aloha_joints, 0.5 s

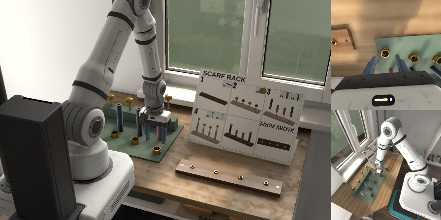R joints 10 40 128 0 12 -9, 457 -68 74, 0 0 -100, 1 100 0, 55. Torso joints 580. Base. Camera -860 -609 1038, 81 31 -51, 35 -94 -1
[0.170, 0.701, 2.227, -0.007, 0.211, -0.152, 0.50, 0.580, 0.000, 0.000, 0.000]

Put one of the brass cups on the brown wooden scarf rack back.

[0.177, 0.819, 2.190, -0.012, 0.132, -0.154, 0.50, 0.580, 0.000, 0.000, 0.000]
